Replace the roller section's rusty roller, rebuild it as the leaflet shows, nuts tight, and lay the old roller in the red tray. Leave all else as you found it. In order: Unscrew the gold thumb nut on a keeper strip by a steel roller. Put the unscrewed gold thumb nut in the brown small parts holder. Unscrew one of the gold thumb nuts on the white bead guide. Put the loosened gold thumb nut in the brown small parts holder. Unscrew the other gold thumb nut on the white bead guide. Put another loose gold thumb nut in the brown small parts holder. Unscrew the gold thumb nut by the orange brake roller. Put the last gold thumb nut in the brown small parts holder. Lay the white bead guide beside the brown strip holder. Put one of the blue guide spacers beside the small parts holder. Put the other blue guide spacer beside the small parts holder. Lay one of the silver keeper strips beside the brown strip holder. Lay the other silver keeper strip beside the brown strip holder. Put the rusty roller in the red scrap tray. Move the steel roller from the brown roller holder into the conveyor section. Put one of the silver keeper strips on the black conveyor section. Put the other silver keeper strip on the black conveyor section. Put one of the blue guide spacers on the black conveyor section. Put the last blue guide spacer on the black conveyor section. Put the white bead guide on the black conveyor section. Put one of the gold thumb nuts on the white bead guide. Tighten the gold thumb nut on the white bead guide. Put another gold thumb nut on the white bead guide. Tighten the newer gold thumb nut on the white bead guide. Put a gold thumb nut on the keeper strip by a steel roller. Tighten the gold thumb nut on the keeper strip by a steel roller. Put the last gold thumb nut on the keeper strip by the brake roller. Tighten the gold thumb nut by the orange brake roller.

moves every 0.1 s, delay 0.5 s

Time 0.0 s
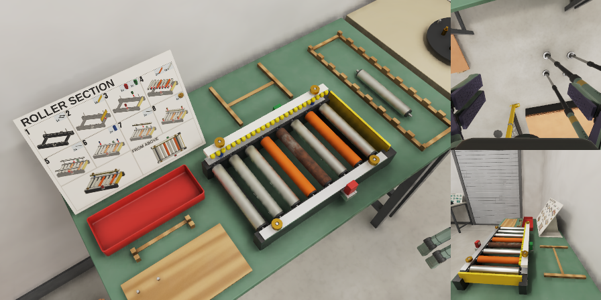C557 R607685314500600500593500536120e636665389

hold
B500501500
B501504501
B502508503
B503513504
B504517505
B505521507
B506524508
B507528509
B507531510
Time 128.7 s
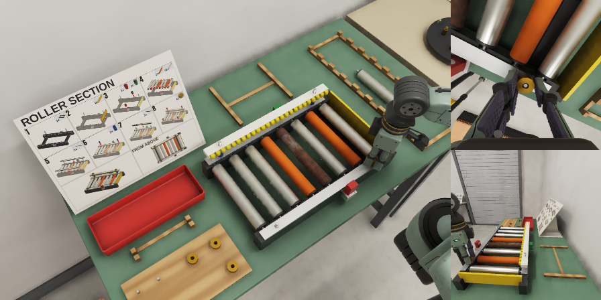C557 R594719387500600500537500593026e678674358

R499500500500448500500e500500499
R500500500500449500500e500501500
R500500500500449500500e501501500
R500500500500450500500e500498499
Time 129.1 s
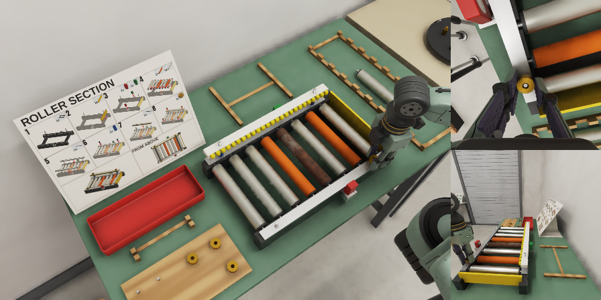C557 R594719387500600500462500592026e678675358

R500500500500449500500e500502500
R500500500500449500500e500499499
R500500500500449500500e500505503
R500500500500451500500e500517509
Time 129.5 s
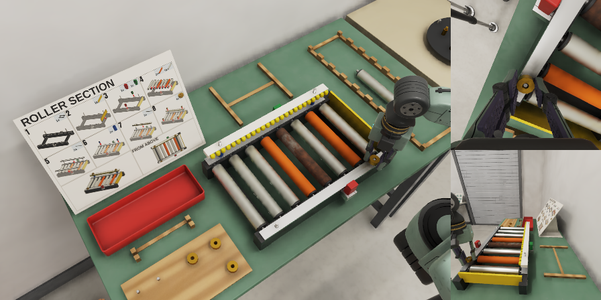C557 R594719387500600500408500538026e678675358

R500500500500458500500
R500500500500470500500e498516509
R500500500500483500500
hold
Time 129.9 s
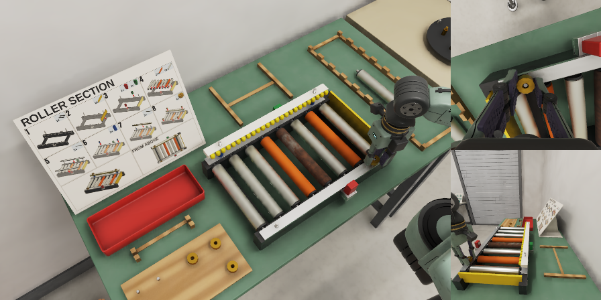C557 R594719387500600500407500463026e678675358

hold
R500500501500500500515
R500500501500500500510
R500500500
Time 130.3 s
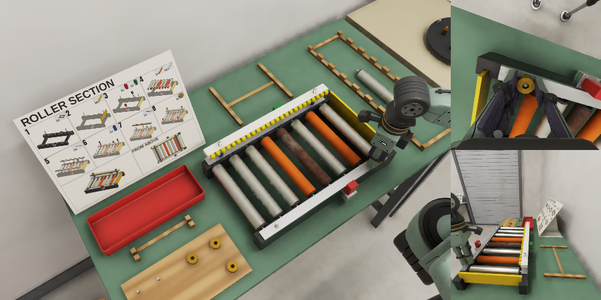C557 R594719386500600500441500419026e677682362

hold
R500500500500502500500
R500500500500512500500
R500500500500525500500e502486492
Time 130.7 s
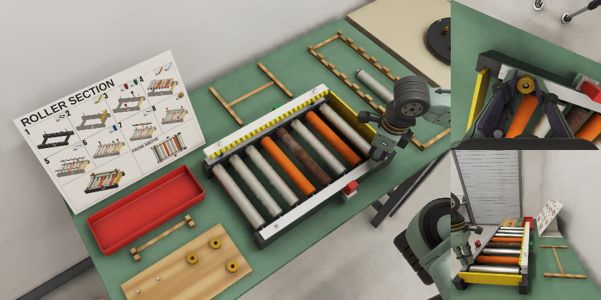C557 R594719387500600500443500418030e677683363

R500500500500539500500e502477487
R500500500500550500500e502472485
R500500500500552500500e501471484
R500500500500553501500e499470483
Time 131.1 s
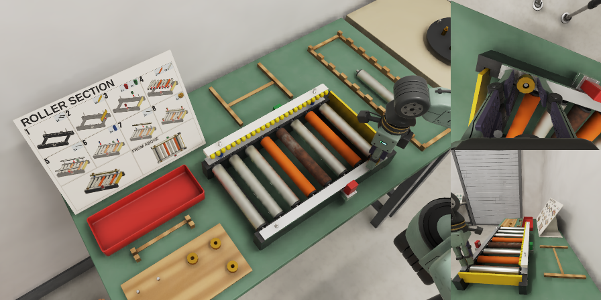C557 R594719387500600500440500420036e677683363

R500500500500554501500
R500500500500553500500e498485491
R500500500500553500500e499498498
R500499500500554500500e501502500
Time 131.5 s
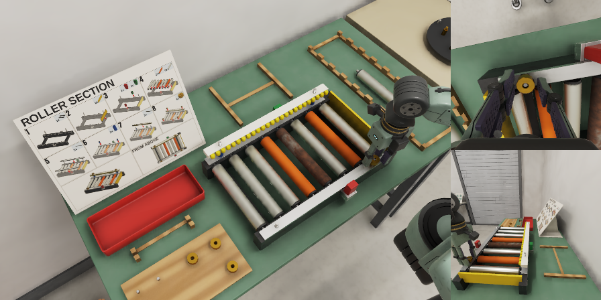C557 R594719387500600500404500471036e678674358

R500500500500553500500e501501500
R500500500500554500500e500500500
R500500500500554500500e500500500
R500500500500553500500e500500500
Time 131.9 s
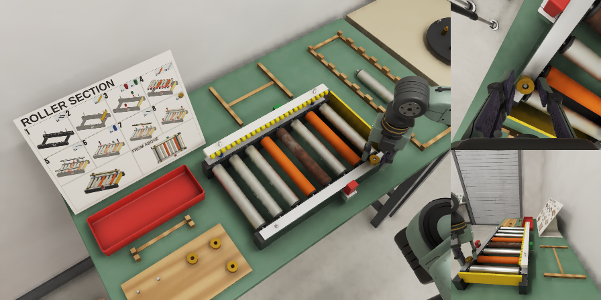C557 R594720387500600500413500550036e677663352

R500500500500553500500e500500500
R500500500500553500500e500499500
R500500500499554500500e500500500
R500500500499554500500e500500500
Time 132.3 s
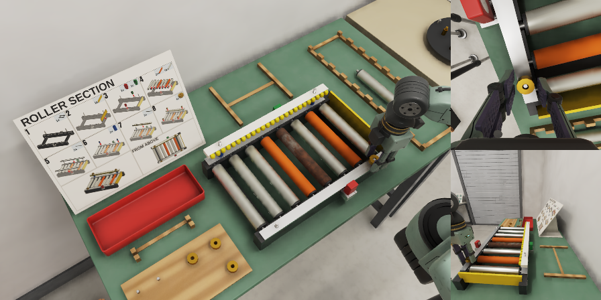C557 R594719387500600500477500597036e677664352

R500500500500554500500e500500500
R500500500500553500500e501500500
R500500500500554500500e500500500
R500500500500553500500e500499499
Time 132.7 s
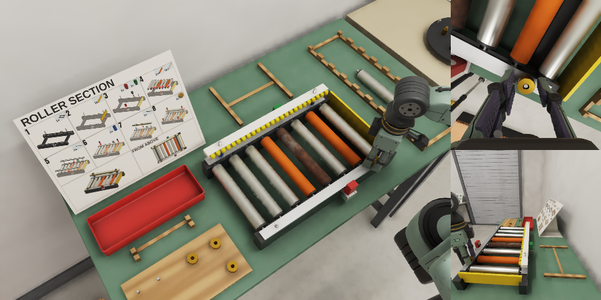C557 R594719387500600500555500584036e677663352

R500500500500554500500e500500500
R500500500500554500500e501505502
R500500500500554500500e500500500
R500500500500553500500e500497498
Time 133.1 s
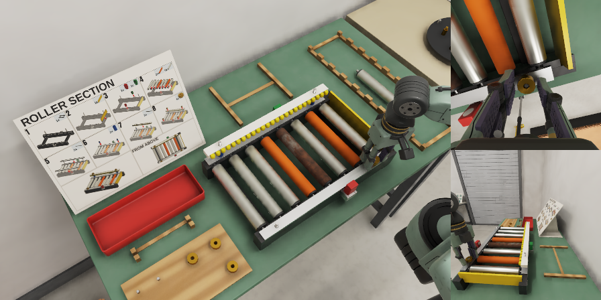C557 R594719387500600500599500517036e677663352

R500500500500554500500e499491495
R500500500500553500500e499494496
R500500500500542500500e500496497
R500500500500532500500e501505502
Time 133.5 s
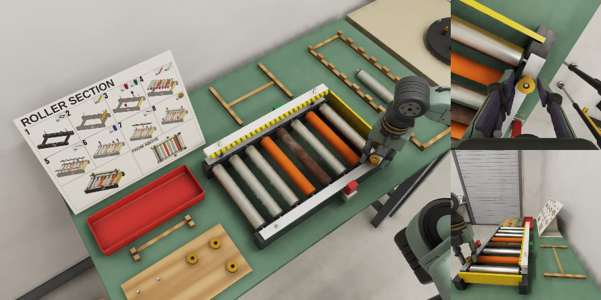C557 R594720387500600500580500440036e677664352

R500500500500518500500
hold
hold
R500500500500500500480
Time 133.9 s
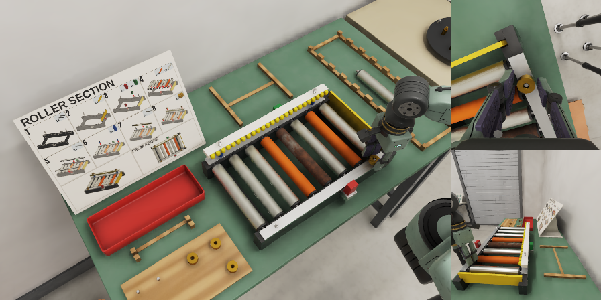C557 R594719387500600500514500401036e677661351

hold
hold
hold
hold
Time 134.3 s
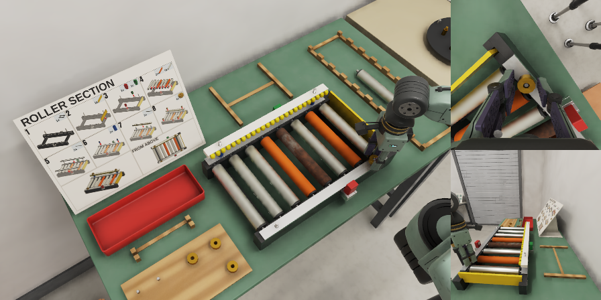C557 R594719387500600500491500400036e677662351

hold
hold
hold
R500500501500489500500
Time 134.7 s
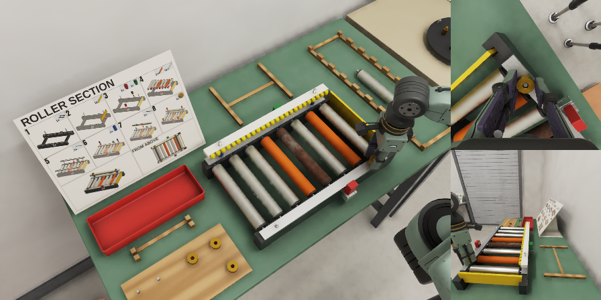C557 R594719386500600500491500400026e677662351

R500500501500475500500
R500500501500462500500
R500500501500454500500
R500499501500451501500e502524513
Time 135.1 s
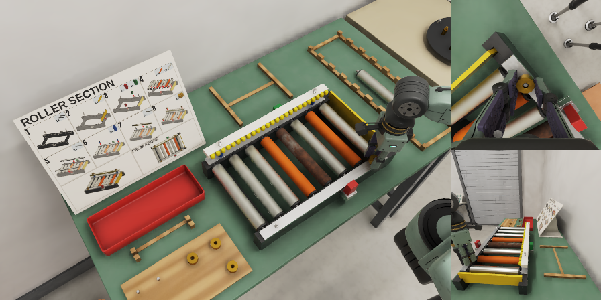C557 R594719386500600500491500400026e677662351

R500499501500449501500e501511506
R500499501500449500500e500507504
R500499501501449500500e499504502
R499499501501449500500e500499500
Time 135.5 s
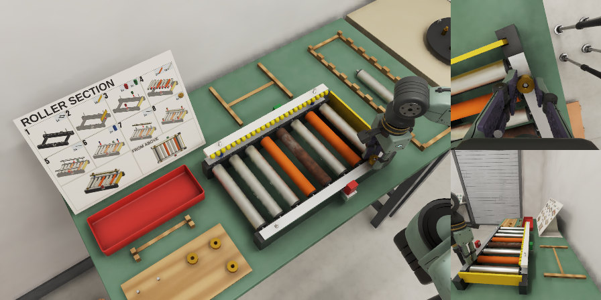C557 R594719386500600500533500406026e678668355

R499499501500450500500e500500501
R499499501500450500500e500498499
R499499501500449501500e500500500
R499499501501449501500e500499500
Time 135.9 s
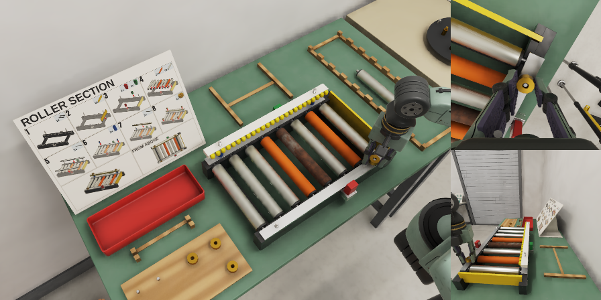C557 R594719386500600500589500454026e678675358

R499499501501450501500e500498499
R499499501500449501500e500502501
R499499501500450501500e500499500
R498499501500450501500e500500500
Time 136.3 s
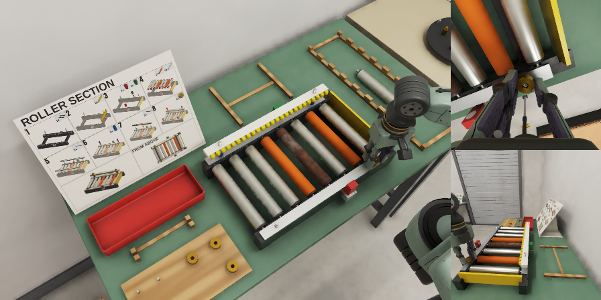C557 R594719386500600499596500529026e678675358

R498499501500449501500e500501500
R499499500500450501500e500499499
R499499500500449501500e500502501
R499499500500449501500e500499499
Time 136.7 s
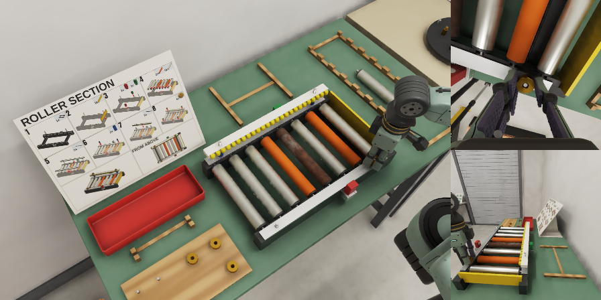C557 R594719387500600500550500587026e678675358

R499500500500450501500e500501500
R499499500500450500500e500501500
R499499500500450500500e500498499
R499499500500450500500e500501501
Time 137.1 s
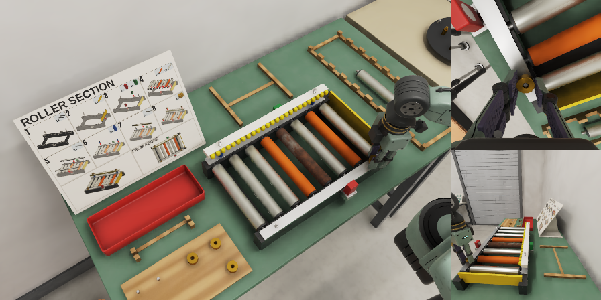C557 R594719387500600500476500597026e678674358

R499499500500450500500e500498500
R500499500500450501500e500500500
R500499500500450501500e501500499
R500499500500450500500e500509504
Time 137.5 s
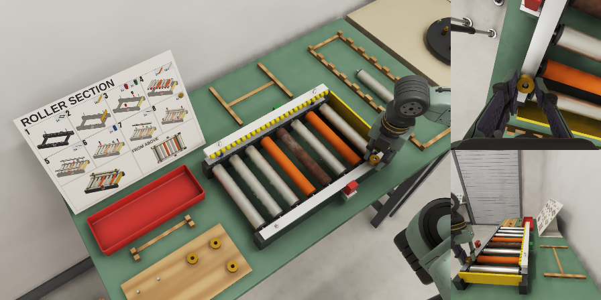C557 R594719387500600500415500553026e678675358

R500499500500451500500e499521510
R500499500500459501500
R500499500500469500500e499516509
R500499501500484500500
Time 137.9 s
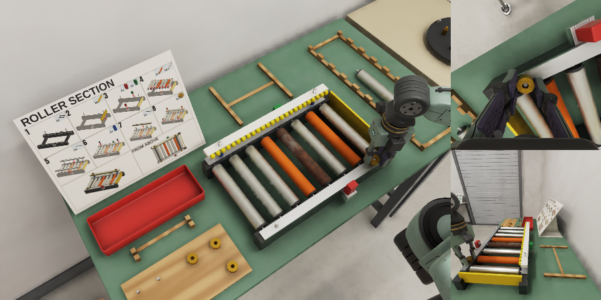C557 R594719387500600500402500480026e678674358

hold
hold
R500500501500500500515
R500500501500500500510
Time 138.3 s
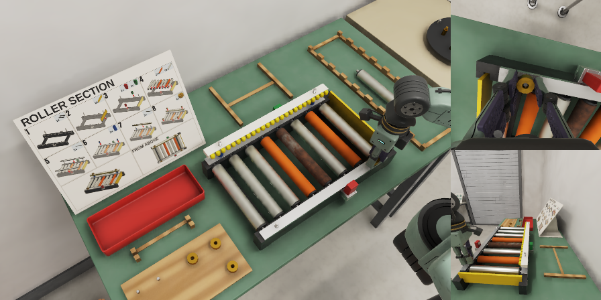C557 R594719387500600500435500424026e677681362

hold
hold
R500500499500502500500
R500500499500513500500
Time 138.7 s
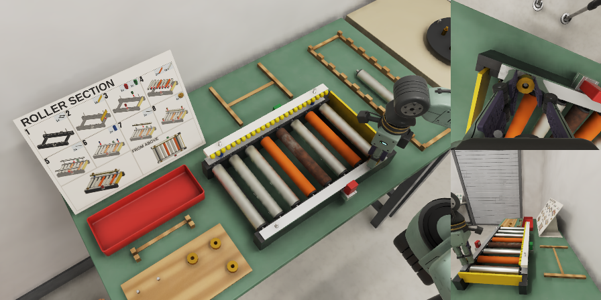C557 R594719387500600500443500418026e677683363

R500500500500526500500e502486492
R500500500500538500500e503478487
R500499500500549500500e502473485
R501499500500553500500e501471483
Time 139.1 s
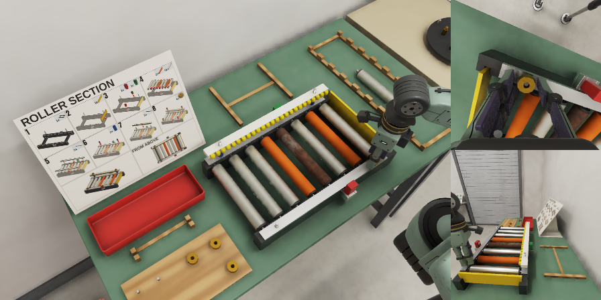C557 R594719387500600500442500418036e677683363

R501500500500553500500e500470482
R500500500500553500500
R500500500500554500500e499485491
R500500500500552501500e501499498
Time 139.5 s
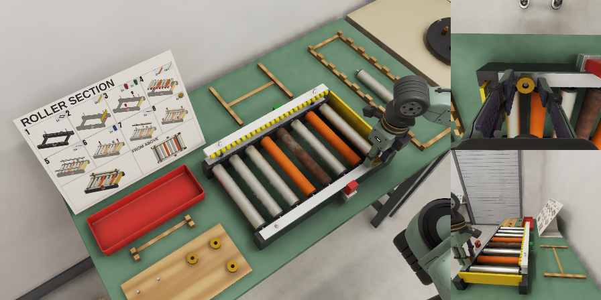C557 R594719387500600500412500452036e678677360

R500500500500554500500e501497497
R500500500500553500500e500498499
R500500500500553500500e501503501
R500500500500554500500e500498499
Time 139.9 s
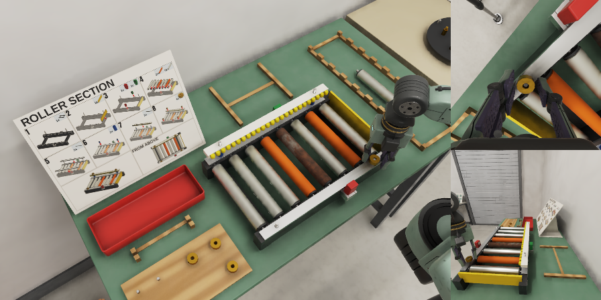C557 R594719387500600500405500531036e677664353

R500500500500553500500e499499499
R500499500500553500500e500503502
R500500500500553500500e499498500
R500500500500555500500e499498500
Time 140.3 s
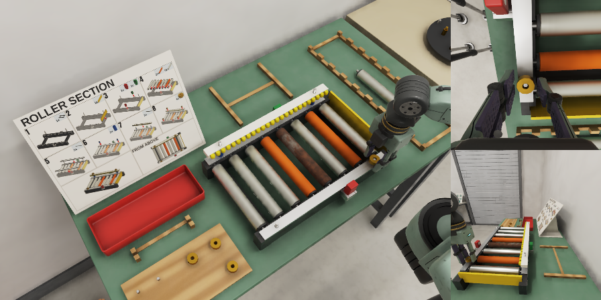C557 R594719387500600500458500591036e677663352

R500500500500554500500e500502501
R500500500500553500500e500502501
R500500500499554500500e500501501
R500500500499553500500e500500500
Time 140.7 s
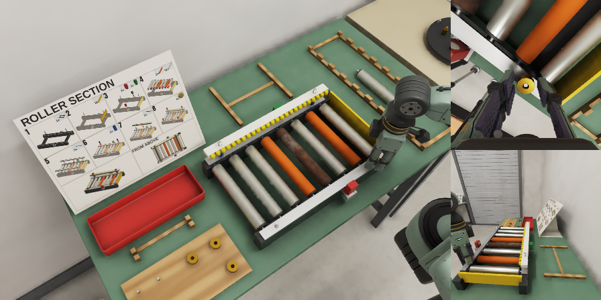C557 R594719387500600500537500593036e677664352

R500500500500553500500e500499499
R500500500500553500500e500500499
R500500500500554500500e500500500
R500500500500554500500e500499500
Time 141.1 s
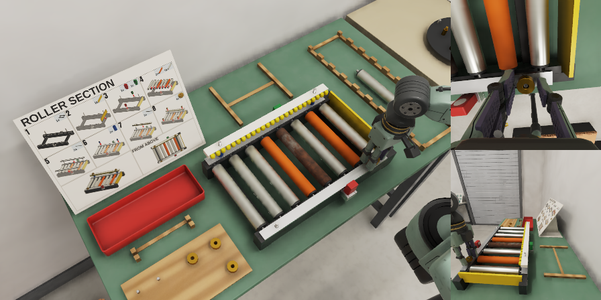C557 R594719387500600500593500536036e677663352

R500500500500552500500e500500500
R500500500500553500500e499494496
R499500500500553500500e499494497
R500500500500543500500e499495498
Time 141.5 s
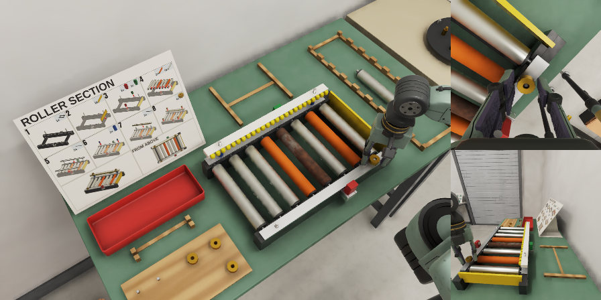C557 R594719387500600500590500457036e677663352

R500500500500533500500e501504502
R500500500500518500500
hold
hold
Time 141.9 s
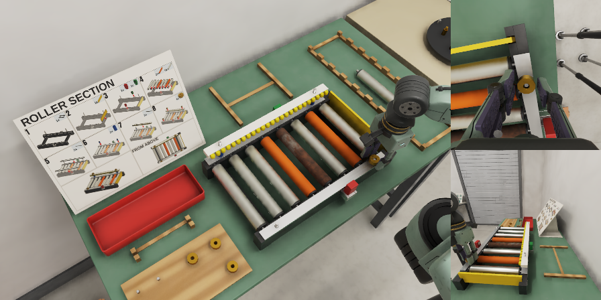C557 R594719387500600500532500405036e677662351

R500500500500500500480
hold
hold
hold
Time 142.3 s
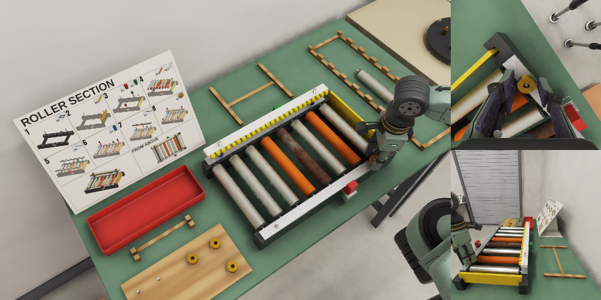C557 R594719387500600500491500400036e677662351

hold
R500500501
hold
hold
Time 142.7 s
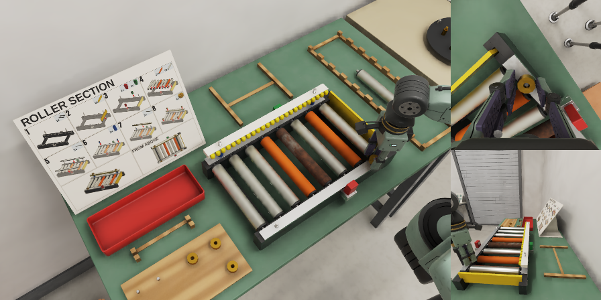C557 R594719387500600500491500400030e677662351

hold
hold
R500500501500488500500
R500500501500475500500
